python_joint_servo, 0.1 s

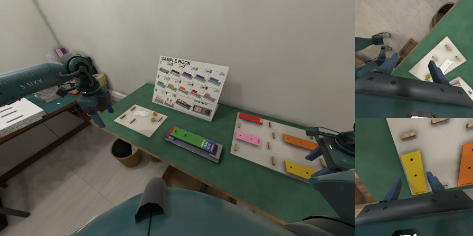R joints 60 117 -82 118 -87 67 -53, 223 -528 947, 0 0 -100, 81 -58 0, 66. L joints 94 43 -91 88 -87 92 -53, 515 224 1031, 0 0 -100, 99 -14 0, 80. Torso joints 434. Base. Camera 111 -13 1367, 72 -11 -68, -16 -99 0
right.servo_j([1.047, 2.033, -1.434, 2.053, -1.520, 1.169, -0.927])
right.gripper.move(0.066)
left.servo_j([1.643, 0.746, -1.581, 1.540, -1.518, 1.606, -0.919])
left.gripper.move(0.080)
torso.move(0.434)
base.move(0.000, 0.000, 0.000)

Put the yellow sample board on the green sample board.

right.servo_j([1.036, 2.021, -1.454, 2.049, -1.538, 1.140, -0.916])
